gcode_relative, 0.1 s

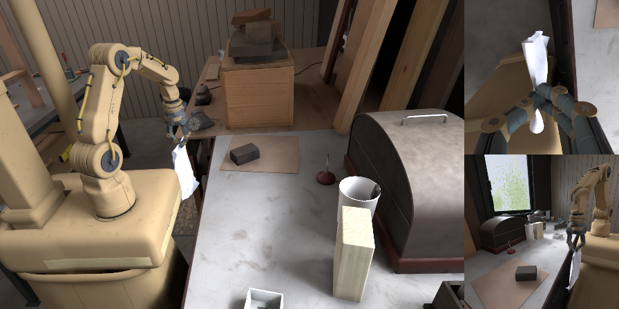R 175 295 156, 0 -1 -100, 99 -14 0, 0, tips 0 -6 123, 10 2 123, -10 4 124. Camera 436 -550 644, -9 84 -54, 99 5 -9

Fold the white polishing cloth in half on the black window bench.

G91 G1 X11.8 Y-2.6 Z-6.0 A0.1 B1.5 C-0.5 S0.0
